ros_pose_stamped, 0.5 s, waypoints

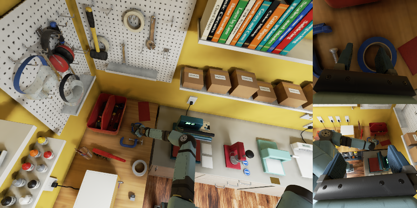R 333 -57 942, 12 87 -48, 98 -2 22, 94. L 642 569 63, 28 62 -74, 91 -41 0, 52. Camera 148 460 1305, 54 -3 -84, 14 -98 12
right_pose: {position: {x: 0.3330, y: -0.0568, z: 0.9415}, orientation: {x: -0.572, y: -0.641, z: -0.425, w: 0.286}}
right_gripper: {position: 0.0940}
left_pose: {position: {x: 0.6423, y: 0.5685, z: 0.0630}, orientation: {x: -0.781, y: -0.507, z: -0.306, w: 0.197}}
left_gripper: {position: 0.0520}

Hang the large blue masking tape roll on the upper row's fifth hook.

right_pose: {position: {x: 0.3332, y: -0.0567, z: 0.9415}, orientation: {x: -0.572, y: -0.641, z: -0.425, w: 0.286}}
left_pose: {position: {x: 0.6441, y: 0.5726, z: 0.0247}, orientation: {x: -0.782, y: -0.507, z: -0.306, w: 0.197}}
